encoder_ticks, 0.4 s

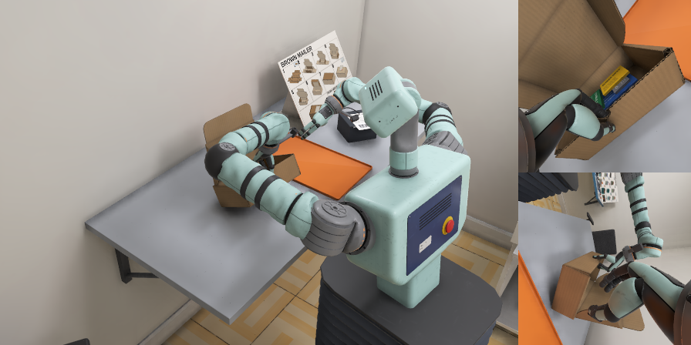R joints 53 71 -31 103 138 -64 -68, 529 -189 181, 49 34 -80, -28 93 23, 35, tips 12 15 104, 18 63 105, 4 63 105. L joints 106 37 -86 92 115 -95 114, 500 8 117, -39 -2 -92, -91 -13 39, 0, tips 12 -33 104, 18 -41 105, 4 -43 104. Torso joints 206. Base. Camera -446 940 1098, 59 -56 -59, -68 -73 0
2651,2855,1695,3223,3619,1318,1279,35,12,15,104,18,63,105,4,63,105,3250,2468,1068,3100,3352,964,3350,0,12,-33,104,18,-41,105,4,-43,104,206,0,0,2048

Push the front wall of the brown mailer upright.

2651,2855,1696,3223,3619,1318,1279,35,12,16,104,17,64,105,4,63,105,3253,2463,1073,3072,3391,950,3326,0,19,-68,83,15,-15,89,4,-32,98,206,0,0,2048
